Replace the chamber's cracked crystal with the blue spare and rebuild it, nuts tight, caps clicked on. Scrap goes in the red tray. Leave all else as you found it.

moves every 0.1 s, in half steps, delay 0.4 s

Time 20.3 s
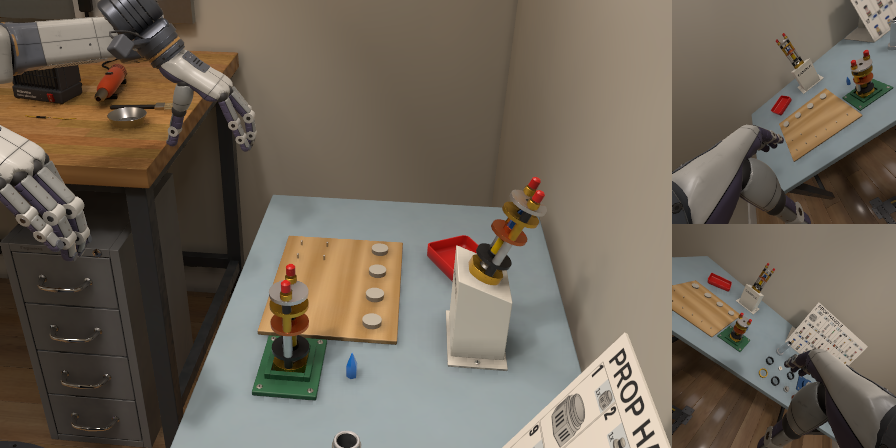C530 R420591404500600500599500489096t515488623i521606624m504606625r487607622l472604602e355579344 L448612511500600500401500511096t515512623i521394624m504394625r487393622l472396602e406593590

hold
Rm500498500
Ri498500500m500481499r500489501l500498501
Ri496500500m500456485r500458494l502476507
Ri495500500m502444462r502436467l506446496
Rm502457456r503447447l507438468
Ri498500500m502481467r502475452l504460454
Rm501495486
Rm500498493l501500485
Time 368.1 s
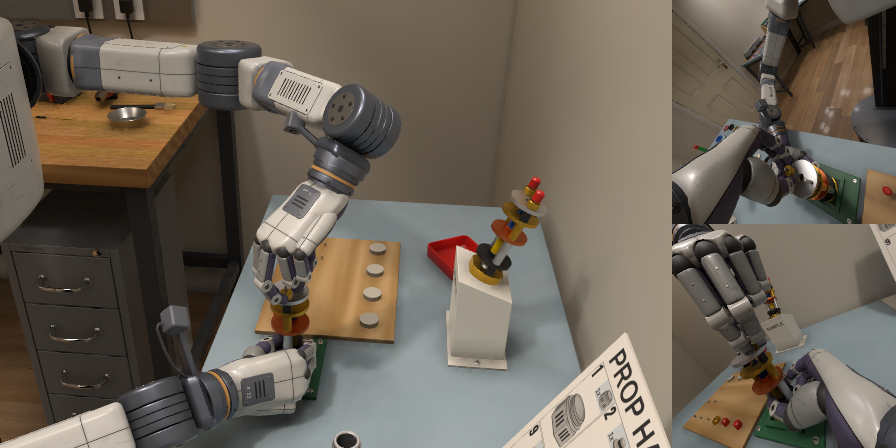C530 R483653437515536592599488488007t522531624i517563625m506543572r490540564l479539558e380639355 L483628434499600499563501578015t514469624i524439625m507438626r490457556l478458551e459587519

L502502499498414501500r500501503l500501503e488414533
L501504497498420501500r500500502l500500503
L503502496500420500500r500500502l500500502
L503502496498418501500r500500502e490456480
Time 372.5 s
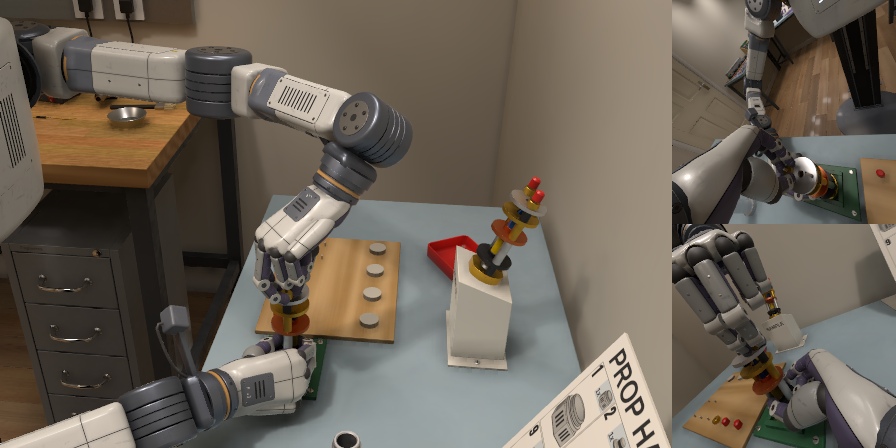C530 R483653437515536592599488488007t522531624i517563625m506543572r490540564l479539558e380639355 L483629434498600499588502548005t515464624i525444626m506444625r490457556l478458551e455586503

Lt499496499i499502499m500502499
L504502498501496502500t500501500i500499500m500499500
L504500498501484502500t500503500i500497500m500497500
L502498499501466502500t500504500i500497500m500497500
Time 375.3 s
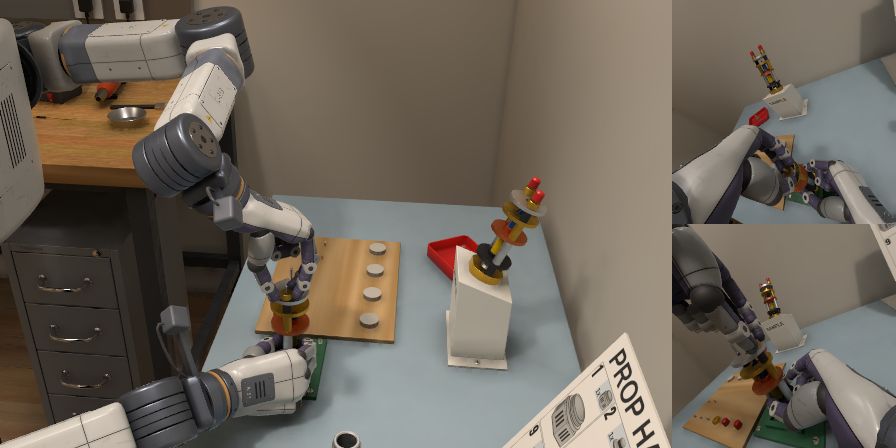C530 R483653437515536592599488488007t522531624i517563625m506543572r490540564l479539558e380639355 L482628433503600500415502447009t515466624i524442626m506441626r490460566l479461560e454575503

L504504500501546502500t501489495i498508497m499508497r500500497l501500497
L504504500501562502500m500506498
L503504501498580501500t501489497i498509497m500506498r500500497l501500497
L503504501498594501500r500500497e524518596
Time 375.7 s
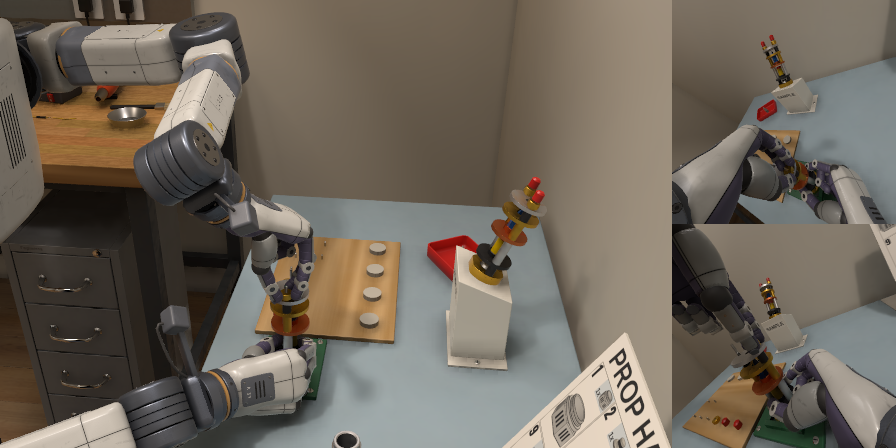C530 R483653437515536592599488488007t522531624i517563625m506543572r490540564l479539558e380639355 L482628434503600501414503448007t515464624i524443626m506442625r490460566l479461560e454575503

L504504503498602501500l500500497
L505504502501606502500t500489496r500500497l500500498
L504504500501606502500
L504504500500602500500r500499497l500499498e503522572
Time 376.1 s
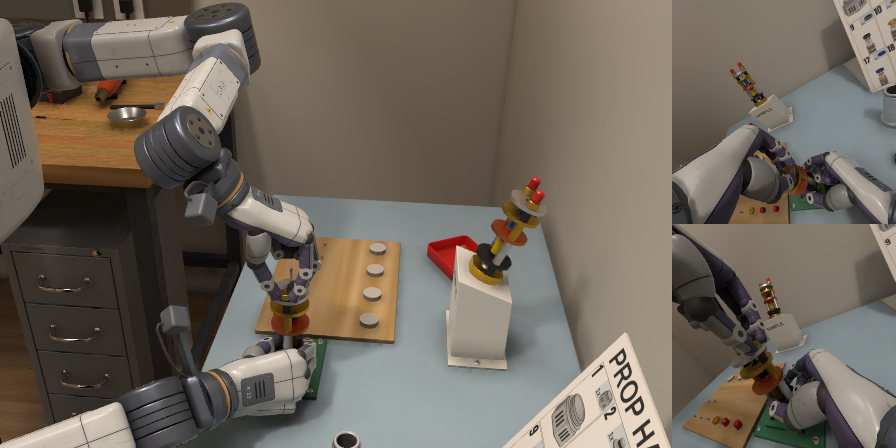C530 R483653437515536592599488488007t522531624i517563625m506543572r490540564l479539558e380639355 L482628434502600500400502497005t516463624i524444626m506443625r490460562l479461556e458575517

L505504502498598501500
L505504502498594501500
L505504502499592503500r499499498l500499499
L506504499499590503500
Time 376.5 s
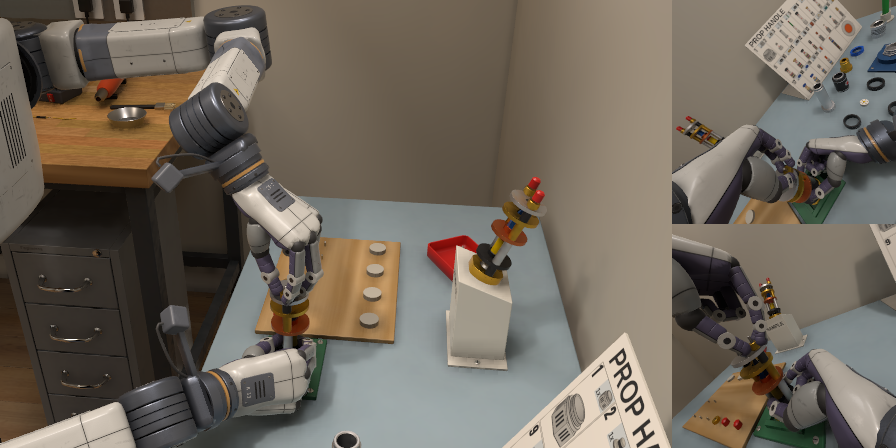C530 R483653437515536592599488488007t522531624i517563625m506543572r490540564l479539558e380639355 L482628434502600499418502557005t515464624i524444626m506443625r491460559l479461554e460579530

L506504499499592503500
L506504499501594502500r500499499l500499499
L506504499501600502500e499522436
L506504499501602502500
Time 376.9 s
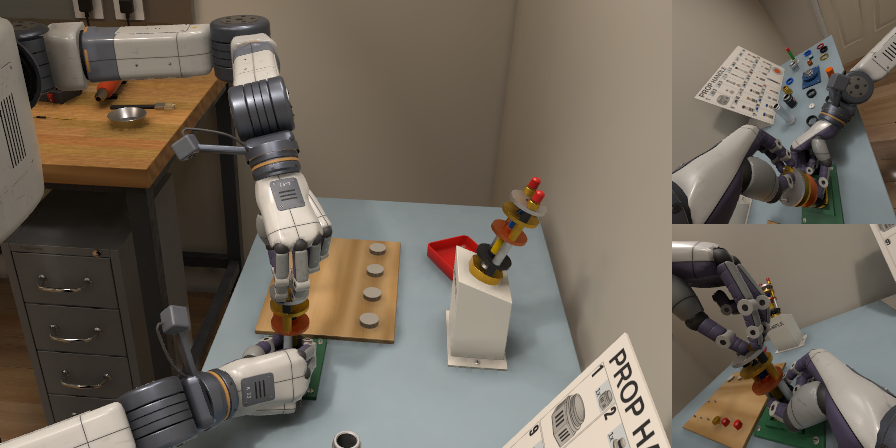C530 R483653437515536592599488488007t522531624i517563625m506543572r490540564l479539558e380639355 L482628434501600498476502597005t515463624i524444626m506443625r490459557l479459552e460586539

L506502499500602500500
L504504498500590500500e488480396
L504504498500578500500t501491497i498507497m500504498r500499500e483462401
L506502499500558500500t501492498i499505498
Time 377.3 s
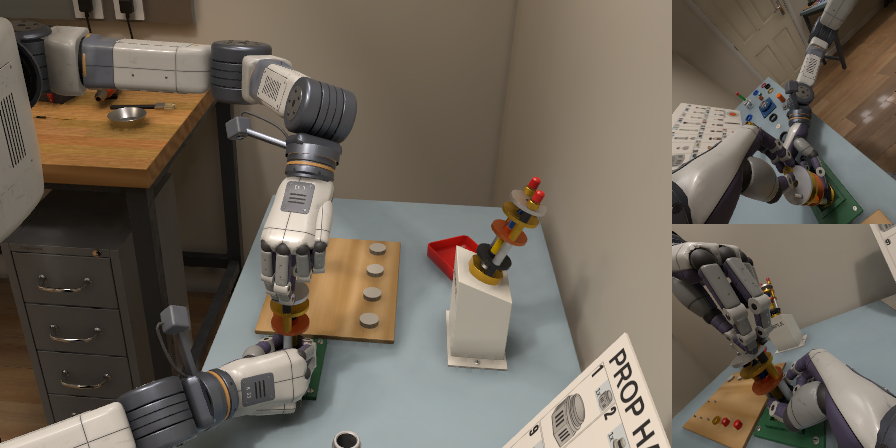C530 R483653437515536592599488488007t522531624i517563625m506543572r490540564l479539558e380638355 L482628434499600499542502591005t515464624i524444626m506443625r490458556l478458551e460592527

L506502499500542500500t501490497
L504504500502522499500t501491497m500503499
L504502500502508499500
hold
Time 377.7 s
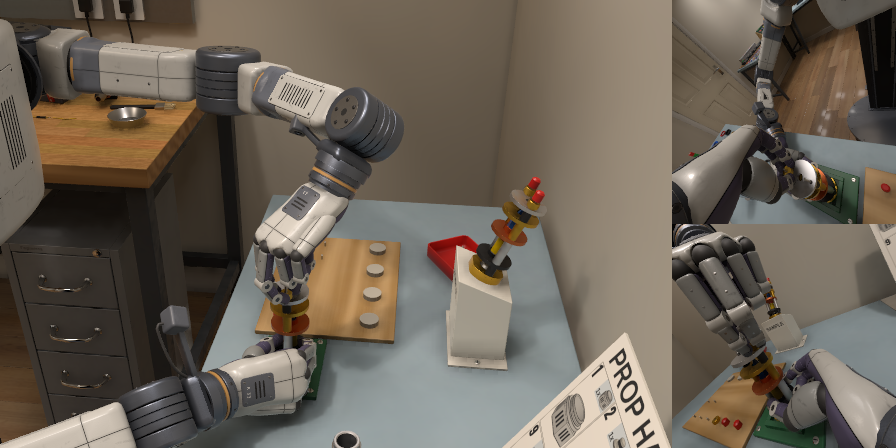C530 R483653437515536592599488488007t522531624i517563625m506543572r490540564l479539558e380639355 L482628434498600499583503556005t515465624i524445625m506444625r490457556l478458551e457587508

hold
Lt501492498
L504502498500498500500t500496499i499502499m500502499
L504502498500494500500t500501500i500499500m500499500
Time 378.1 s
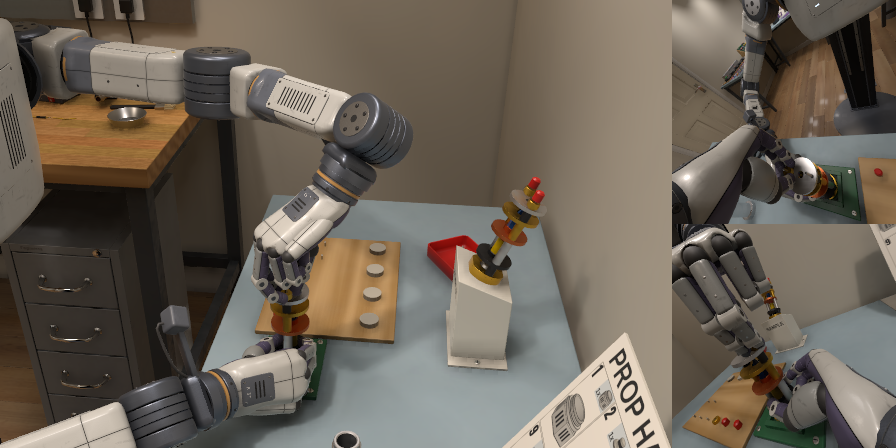C530 R483653437515536592599488488007t522531624i517563625m506543572r490540564l479539558e380639355 L482628434498600499588502547005t515464624i524445625m506443625r490457556l478458551e455586503

L504502500500480500500t500502500i500498500m500497500
L506500499500462500500t500504500i500496500m500496500e519504560
L506500499500440500500
L504498500498420501500t500501500m500498500e522500610
L503500501498402501500i500499500
L503500501498394501500i500499500m500499500e508470613
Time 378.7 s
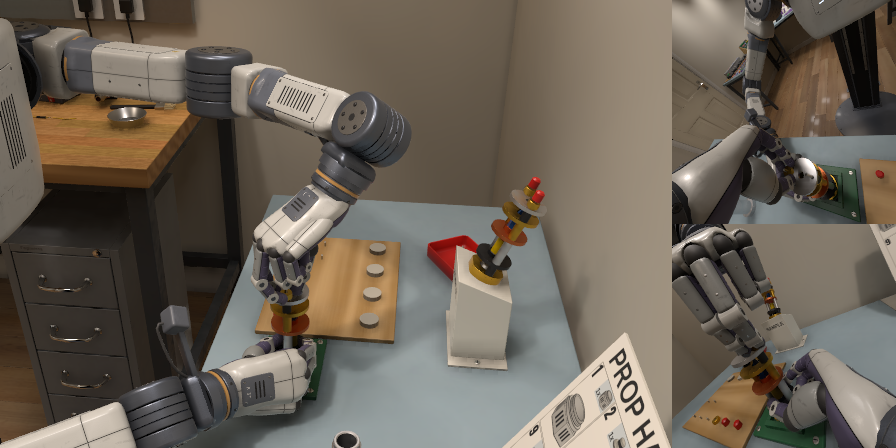C530 R483653437515536592599488488007t522531624i517563625m506543572r490540564l479539558e380639355 L482628434499600499585502552009t515466624i524443626m506442625r490457556l478458551e456587505

L501502497498400501500i500498500m500499500r500501502l500501501e499444586
L501502497498408501500r500502506l501502505
L502502499498414501500r500501505l500501504
L502502499498418501500t500501500r500501503l500501503e485414510
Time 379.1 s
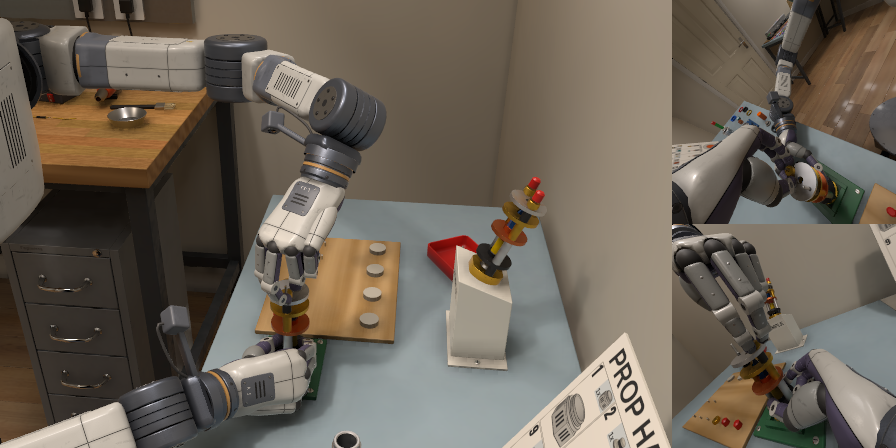C530 R483653437515536592599488488007t522531624i517563625m506543572r490540564l479539558e380639355 L483628434500600499540501592014t515468624i524440625m506439625r490457556l478458551e460585530

L502502499498420501500r500500502l501502503
L501504497499418503500r500500502l501502503e490452480
L503504496501414502500r500500503e502504477
L504504495500408500500l500500502
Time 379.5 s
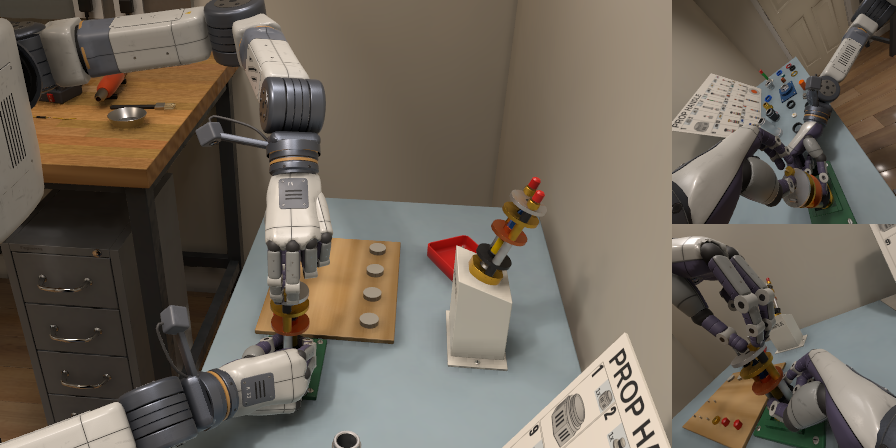C530 R483653437515536592599488488007t522531624i517563625m506543572r490540564l479539558e380639355 L482628434501600498486502599015t515468624i524438625m506438625r490459561l478460555e459574538

L505502497500400500500r500500502
L504500495500394500500
L504502495500388500500r500501501l500499501
L504502495500388500500r500501501e494538400
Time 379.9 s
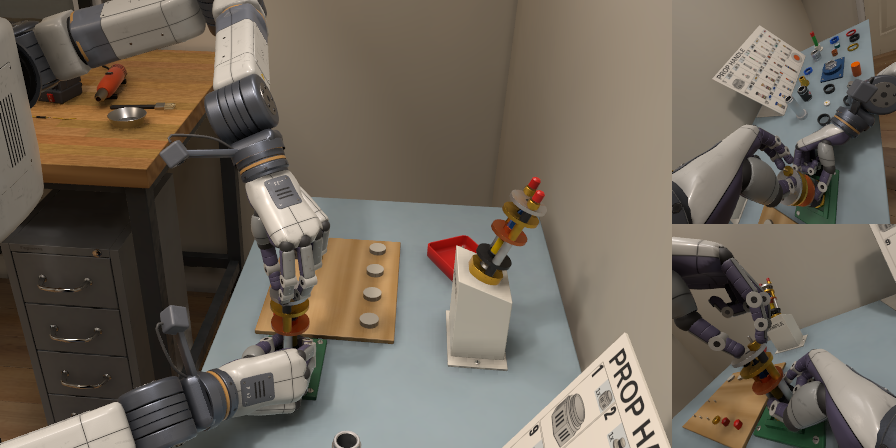C530 R483653437515536592599488488007t522531624i517563625m506543572r490540564l479539558e380639355 L481628434501600499436502577016t515469624i524438625m506438625r490459563l479462558e457565535

L504504495500394500500e498578409
L504508498501404502500t500496500i499505500m500505500
L504510498502424504500
L502506499501446502500t500496500i500506500m500505500
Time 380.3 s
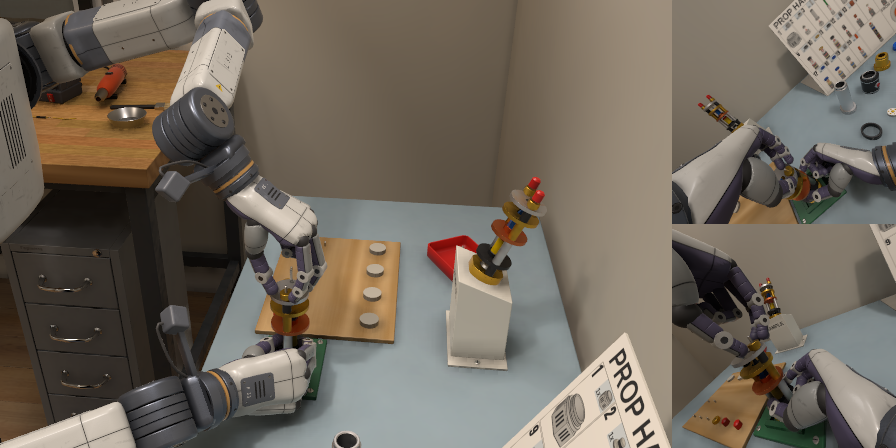C530 R483653437515536592599488488007t522531624i517563625m506543572r490540564l479539558e380639355 L482628434503600499400503507016t515469624i524438625m506438625r490459565l479461559e456565516

L502508499501470502500t500496500i500506500m500500499
L504506498503490501500t500496500i500501499m500500499
L504506498501512502500t501497499i499502499m500503499
L503504501500530500500t501493497i499504498m500507498r500500498l501500498
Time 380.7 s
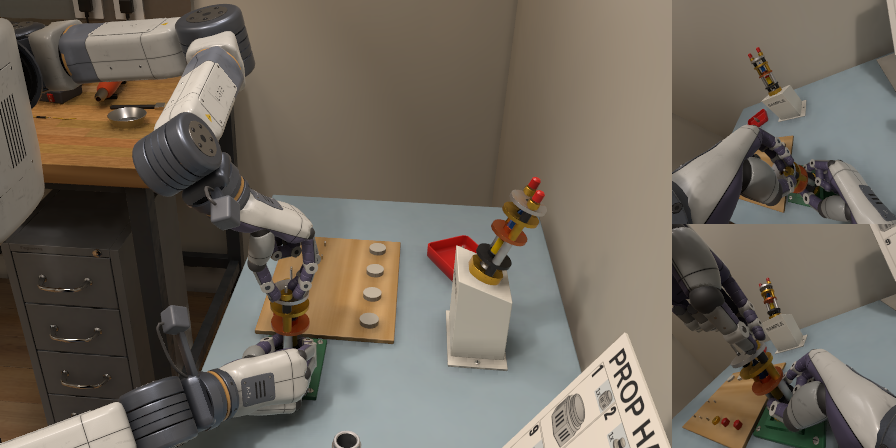C530 R483653437515536592599488488007t522531624i517563625m506543572r490540564l479539558e380638355 L482628433502600500414502449009t515466624i523442626m506441626r490460566l478461560e454575502

L504504503500548500500t501491497i499506498r500500497
L504504500501564502500t501491497l501500497
L504504500501584502500t500490497i498507498r500500497e523510580
L504502500500596500500m500505498r500500497l501500497e524526596
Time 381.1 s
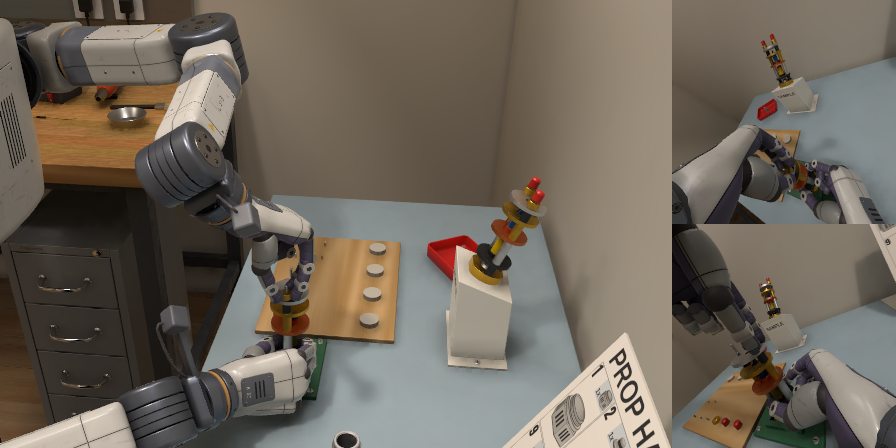C530 R483653437515536592599488488007t522531624i517563625m506543572r490540564l479539558e380638355 L482628433502600501415502447007t515464624i524443626m506441625r490460566l478461560e454575503

L503502501498604501500
L504504500500604500500t500489496m500506497r500500497l500500498
L504504500500604500500l500500498e506516587
L504504500501604502500r500499497l500500498
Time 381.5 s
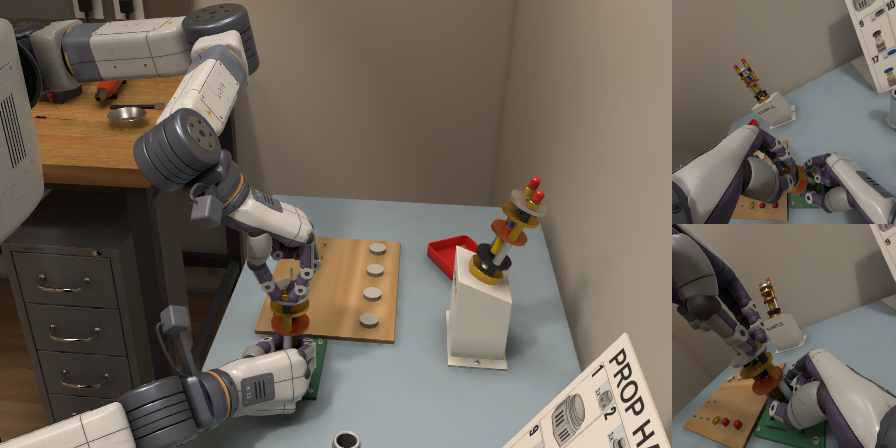C530 R483653437515536592599488488007t522531624i517563625m506543572r490540564l479539558e380639355 L482629434502600500400502492005t516464624i524444625m506443625r490460562l479461557e458576517

L505502502499600503500m499505498l500499498
L504504500498594501500
L506504499498592501500r499499498l500499499
L506504499500590500500
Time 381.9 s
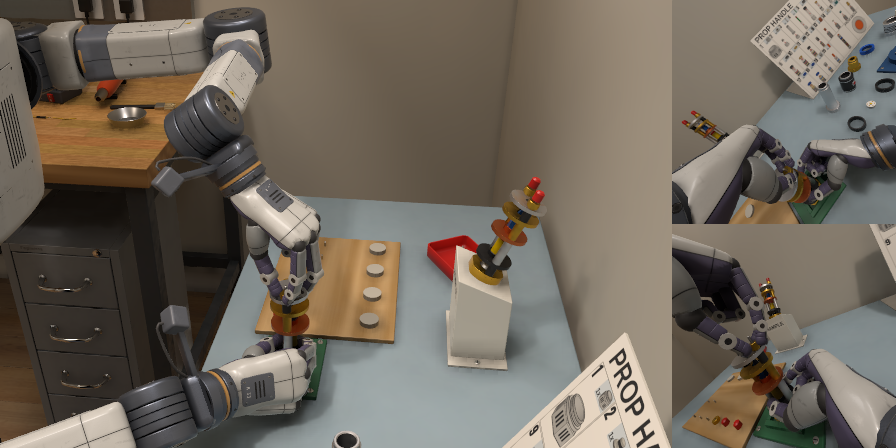C530 R483653437515536592599488488007t522531624i517563625m506543572r490540564l479539558e380638355 L482629434502600499420502560005t515464624i523444626m507443625r491460559l479461554e460580534

L506502499500592500500
L506504499500596500500i499507497r500498499l500499499e501532453
L506504499500600500500
L506504499500602500500e498504407
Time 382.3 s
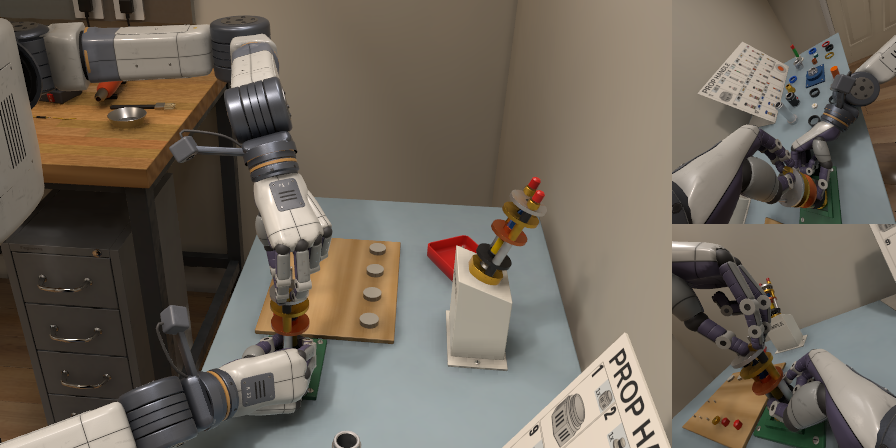C530 R483653437515536592599488488007t522531624i517563625m506543572r490540564l479539558e380638355 L482628434500600498472502596005t515464624i523444626m506443625r490459557l479460552e460587538

L505504497500600500500
L505502497500590500500e487474390
L505502497502576499500e481460400
L505502497502558499500
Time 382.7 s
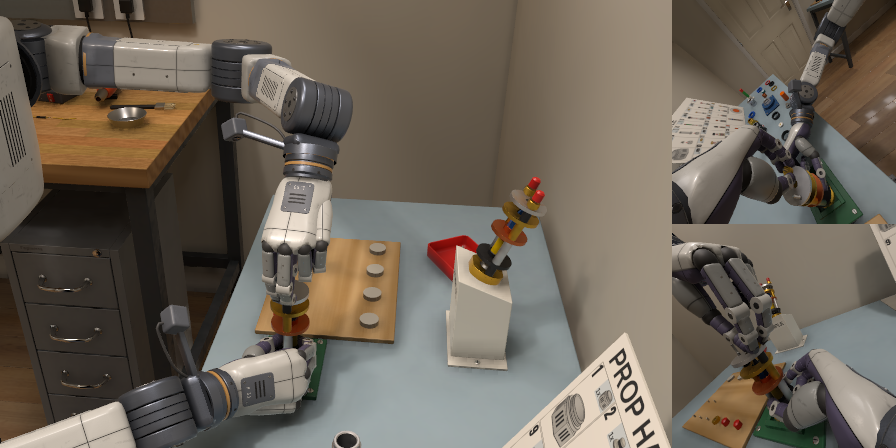C530 R483653437515536592599488488007t522531624i517563625m506543572r490540564l479539558e380638355 L482629434499600498536502593005t515464624i524444625m506443625r490457556l478459551e460592526

L505502497502538499500
L504502498502520499500
hold
hold
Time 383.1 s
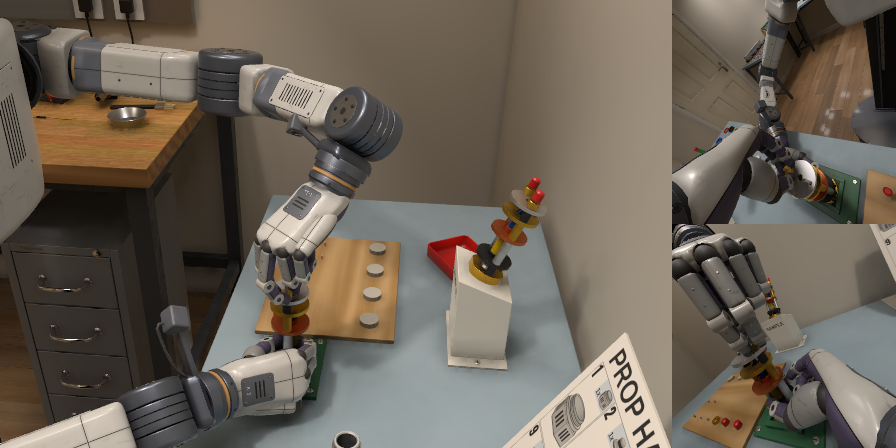C530 R483653437515536592599488488007t522531624i517563625m506543572r490540564l479539558e380638355 L482629434498600498581503558005t516464624i524444625m506443625r490457556l478458551e456587507

L505502497502498499500t499490497i499505498m500503499
L504502498502492499500t500496499i499502500m500501500
L504500498502478499500t500501500i500499500m500499500
L504500500500462500500t500503500i500497500m500497500
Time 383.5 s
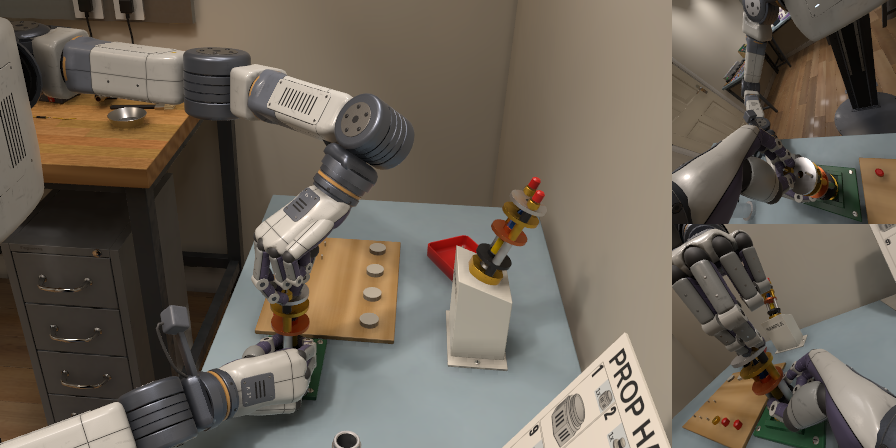C530 R483653437515536592599488488007t522531624i517563625m506543572r490540564l479539558e380638355 L482629434498600499588503547005t516464624i524444625m506444625r490457556l478458551e455586503

L507498501500440500500t500503500i500497500m500497500e524504587
L505498502500420500500m500497500
L503500501500404500500t500500499i500499500e517490617
L503502501498396501500t500499500
